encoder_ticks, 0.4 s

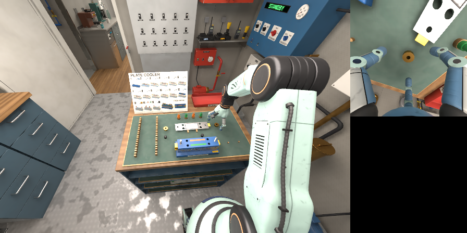R joints 13 38 95 1 43 -15, 521 -127 57, 0 -1 -100, 100 2 0, 102, tips 0 -59 146, 50 29 146, -51 29 146. Torso joints 321. Base. Head -5 49. Camera 46 204 680, 66 -5 -75, -8 -100 0
2201,2477,3129,2059,2540,1876,102,0,-59,146,50,29,146,-51,29,146,321,0,0,2048,1996,2601

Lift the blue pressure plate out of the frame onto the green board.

2199,2400,3115,2057,2632,1881,92,0,-55,147,47,27,147,-47,27,147,321,0,0,2048,1996,2601
